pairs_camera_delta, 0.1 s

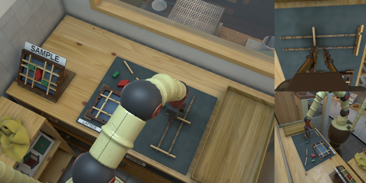R 169 122 1374, 2 45 89, -45 80 -39, 19. Camera 1352, -2 -45 -89

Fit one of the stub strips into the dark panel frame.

position x=+19 y=-8 z=+9 rotation rx=-0.1 ry=-0.2 rz=+0.1
